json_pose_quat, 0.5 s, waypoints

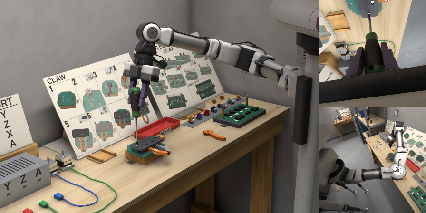R 655 381 216, -15 31 -94, -89 -46 -1, 33. Camera -815 1041 796, 84 -42 -35, -46 -89 -3
{"arm": {"position": [0.655, 0.381, 0.216], "rotation": [0.095, -0.842, 0.510, 0.148], "gripper": 0.033}}

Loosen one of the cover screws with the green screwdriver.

{"arm": {"position": [0.658, 0.383, 0.211], "rotation": [0.059, -0.928, 0.331, 0.161], "gripper": 0.000}}
